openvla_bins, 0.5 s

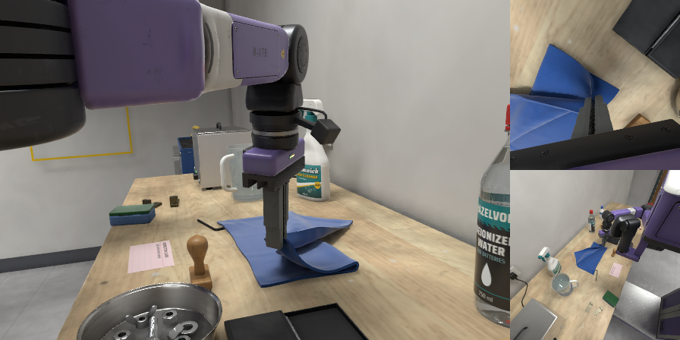R 32 102 542, 3 95 31, -47 28 -84, 4. Camera 1140, -5 -98 -18

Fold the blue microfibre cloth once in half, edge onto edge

125 132 128 128 124 128 0
